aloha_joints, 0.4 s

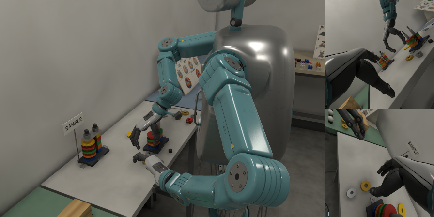R joints 85 5 -115 113 29 -67 92, 340 84 88, 0 0 -100, 80 60 0, 52, tips 15 14 124, 21 80 125, 4 82 125. L joints -53 60 -6 126 53 24 -22, 274 250 82, 55 -33 -77, -66 40 -64, 96, tips 15 12 123, 21 -106 124, 4 -106 125. Torso joints 351. Base. Camera -36 970 710, 30 -85 -44, -94 -33 0
[-0.926, 1.050, -0.100, 2.191, 0.924, 0.419, -0.380, 1.00, 0.015, 0.012, 0.123, 0.021, -0.106, 0.124, 0.004, -0.106, 0.125, 1.479, 0.083, -2.010, 1.975, 0.515, -1.174, 1.603, 0.54, 0.015, 0.014, 0.124, 0.021, 0.080, 0.125, 0.004, 0.082, 0.125, 0.351, 0.000, 0.000, 0.000]

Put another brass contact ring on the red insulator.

[-0.928, 1.052, -0.099, 2.191, 0.924, 0.421, -0.379, 1.00, 0.015, 0.012, 0.123, 0.021, -0.106, 0.124, 0.004, -0.106, 0.125, 1.349, 0.090, -2.033, 1.875, 0.400, -1.115, 1.555, 0.54, 0.015, 0.013, 0.124, 0.021, 0.080, 0.126, 0.004, 0.080, 0.125, 0.350, 0.000, 0.000, 0.000]
